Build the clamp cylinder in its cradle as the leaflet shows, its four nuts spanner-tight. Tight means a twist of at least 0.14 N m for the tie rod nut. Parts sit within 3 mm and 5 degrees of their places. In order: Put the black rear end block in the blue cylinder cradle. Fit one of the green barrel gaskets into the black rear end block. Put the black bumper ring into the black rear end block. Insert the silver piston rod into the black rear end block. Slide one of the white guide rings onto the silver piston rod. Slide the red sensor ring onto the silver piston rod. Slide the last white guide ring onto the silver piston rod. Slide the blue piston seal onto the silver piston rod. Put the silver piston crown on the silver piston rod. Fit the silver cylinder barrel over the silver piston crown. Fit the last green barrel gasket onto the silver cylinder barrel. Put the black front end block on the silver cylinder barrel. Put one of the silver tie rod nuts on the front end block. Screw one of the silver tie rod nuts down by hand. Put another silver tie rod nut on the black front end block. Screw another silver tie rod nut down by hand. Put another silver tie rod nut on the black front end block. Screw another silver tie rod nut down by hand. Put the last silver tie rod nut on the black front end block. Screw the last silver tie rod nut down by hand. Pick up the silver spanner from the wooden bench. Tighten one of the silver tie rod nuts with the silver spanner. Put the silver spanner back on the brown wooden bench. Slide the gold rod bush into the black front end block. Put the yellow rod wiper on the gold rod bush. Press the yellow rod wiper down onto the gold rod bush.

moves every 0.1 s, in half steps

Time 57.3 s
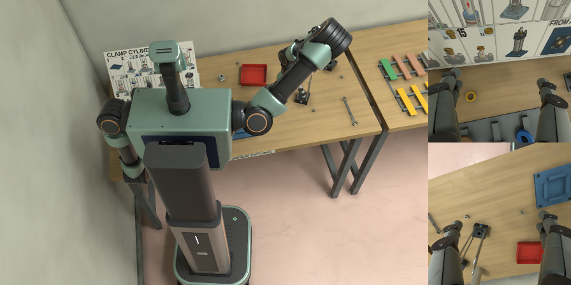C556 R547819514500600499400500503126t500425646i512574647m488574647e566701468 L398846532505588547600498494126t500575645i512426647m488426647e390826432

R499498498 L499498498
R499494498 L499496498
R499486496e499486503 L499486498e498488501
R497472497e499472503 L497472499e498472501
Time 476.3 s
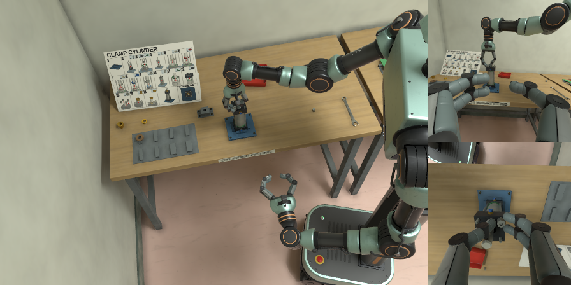C556 R492817501500600500403500475010t500486645i512514646m488513646e570760486 L526809413485491598599498515029t500524629i512477631m488477631e608784343

Rt500505500i500496500m500496500
Rt500501500i500496501m500496501
Ri500496501
R502498499500502500500t500499499i500495500m500501500
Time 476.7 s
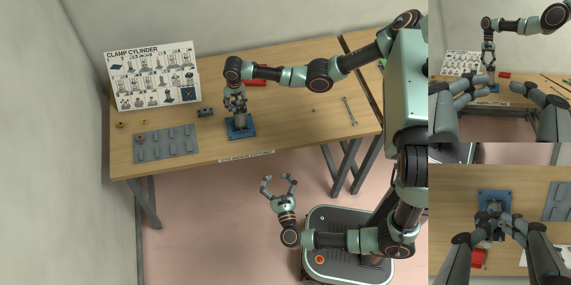C556 R492817501500600500403500475005t500488646i512510647m488510647e570760486 L526809413485491598599498515029t500524629i512477631m488477631e608784343

R502498499500512500500t500502499i500497499m500498499
R504498499500522500500t500506498m500496498
R504496499500534500500t500509497i500497498m500493498
R502496499500540500500t500508497
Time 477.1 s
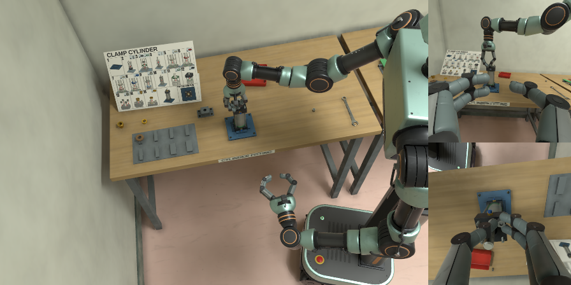C556 R492817501500600500401500489003t500489645i512508647m488510647e570760486 L526809413485491598599498515029t500524629i512477631m488477631e608784343

R499496498500542500500i500496498
R499498498500544500500t500506498
R501498497500544500500
R502498499500542500500
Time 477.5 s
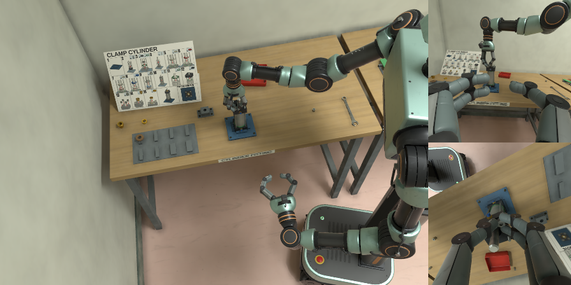C556 R491817500500600500401500517002t500489646i512508646m488509647e569759486 L526809413485491598599498515029t500524629i512477631m488477631e608784343

R502498499500542500500
R502498499500542500500
R502498499500542500500
R502498499501542502500
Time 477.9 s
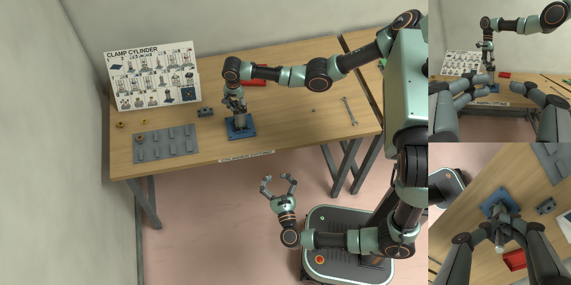C556 R491817500501600500411501546002t500489646i512507646m488509647e569758486 L526809413485491598599498515029t500524629i512477631m488477631e607784343

R502498499501542502500
R502498499500540500500t500505497i500498499m500496498
R502498499500526500500t500502500i500499500m500498500
Rt500499500i500501500m500501500
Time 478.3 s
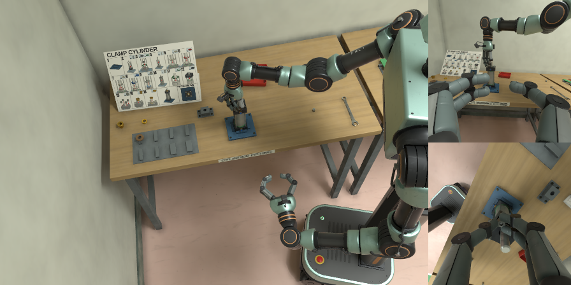C556 R490817500500600500429500571003t500489646i512507646m488510647e569758486 L526809413485491598599498515029t500524629i512477631m488477631e608784343

Rt500498500i500502500m500502500
Rt500497500i500504500m500503500
Rt500496500i500505500m500504500
Ri500506500m500505499
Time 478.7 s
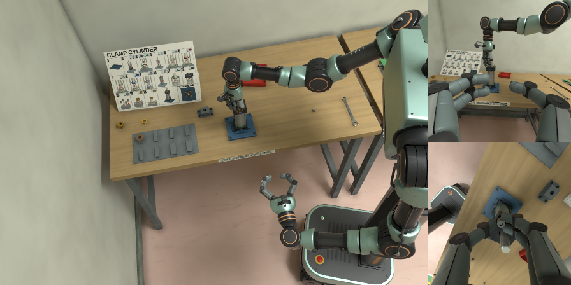C556 R490817500500600500430500571010t500485646i512511646m488513647e569759486 L526809413485491598599498515029t500524629i512477631m488477631e608784343

Rm500503499
hold
hold
R503498501500498500500
R503498501500486500500
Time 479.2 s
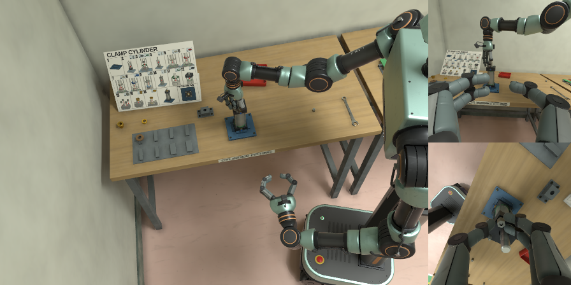C556 R490817500500600500429500571014t500484646i512515646m488515646e569759486 L526809413485491598599498515029t500524629i512477631m488477631e608784343

R502498499500466500500
R504498499500436500500
R504498501500410500500
R505496502500396500500
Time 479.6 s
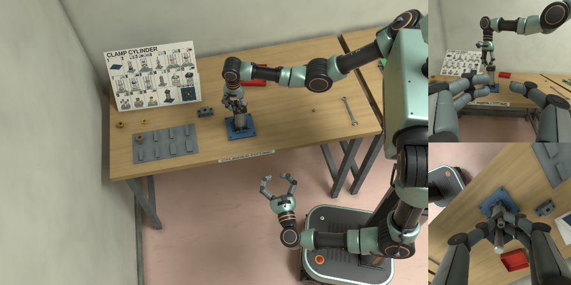C556 R491817500500600500406500534015t500484646i512515646m488515646e569759486 L526809413485491598599498515029t500524629i512477631m488477631e608784343

R503496503500400500500
R503496501500422500500
R503498501500448500500
R503498501500474500500
